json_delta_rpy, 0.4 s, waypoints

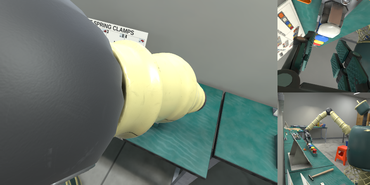R 665 -305 118, -26 82 -50, -95 -30 0, 43. Base. Camera 377 -571 637, 48 42 -77, 67 -74 1

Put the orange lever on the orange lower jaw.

{"arm": {"position": {"x": 14.0, "y": 10.8, "z": 39.2}, "rotation": {"roll": -12.6, "pitch": -4.0, "yaw": 25.7}, "grip": 0.30}, "base": {"forward": -0.1, "left": 0.0, "turn_left": 0.0}}
